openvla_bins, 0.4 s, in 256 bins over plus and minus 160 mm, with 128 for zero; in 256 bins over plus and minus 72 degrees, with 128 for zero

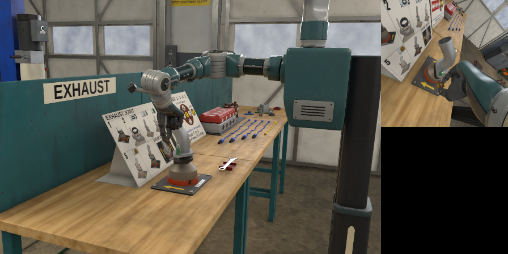R -83 33 1229, -3 98 20, 42 -17 89, 5, tips 15 32 124, 16 59 125, 6 45 63, -10 43 56, -22 42 51. Base. Camera 491, 2 -98 -20

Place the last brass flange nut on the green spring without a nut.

153 119 164 127 172 136 0 128 128 128 128 128 128 128 128 128 128 128 128 128 128 128 128 128 128
